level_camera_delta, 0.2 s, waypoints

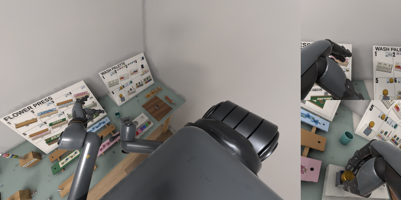R -160 673 279, -2 100 1, -35 -2 94, 18, tips 15 29 123, 25 64 125, 6 63 125, -13 42 57. L -306 461 319, 24 65 73, 79 30 -53, 96, tips 17 13 122, 29 -106 123, 6 -107 125, -18 -107 121. Base. Camera 1535, 0 79 61, 100 0 0

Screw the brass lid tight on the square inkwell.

R500501500500534499485t504520494i499490497m500489496r500499501 L500500500 B500500500
